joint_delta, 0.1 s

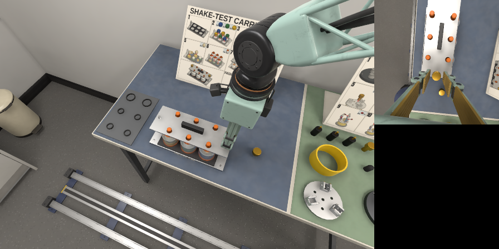R joints 28 33 101 1 46 -27, 702 -349 118, 0 1 -100, -2 -100 -1, 44. Torso joints 59. Base. Camera 713 -27 680, 20 -47 -86, -92 -39 0

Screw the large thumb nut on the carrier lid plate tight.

R500500500500500500460
